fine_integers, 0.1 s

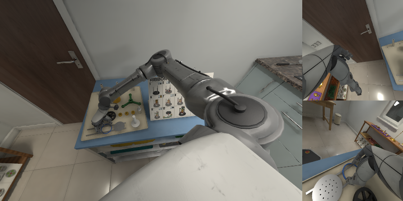R 506 37 30, -17 -3 -99, -16 99 0, 30, tips 13 18 134, 17 83 135, 7 47 72, -11 44 63. L 583 315 465, 0 0 -100, -100 0 0, 104, tips 9 10 133, 25 -112 135, 7 -113 135, -11 -113 131. Base. Head -35 50. Camera 119 -42 642, 52 -37 -77, -57 -82 0
50635,3665,2970,2336,-29603,242,3037,1330,1833,13391,1650,8285,13542,698,4695,7173,-1071,4437,6330,58262,31511,46455,22203,-22184,-14,10370,877,991,13309,2491,-11246,13485,652,-11257,13531,-1135,-11317,13131,0,0,0,-6108,8795

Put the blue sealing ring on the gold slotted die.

50624,3657,4480,2344,-29585,271,1581,1326,2496,13365,1718,7642,13455,720,4695,6921,-1071,4527,6073,58289,31526,46439,22212,-22192,-14,10370,877,991,13309,2491,-11246,13485,652,-11257,13531,-1135,-11317,13131,2,-6,3,-6095,8790
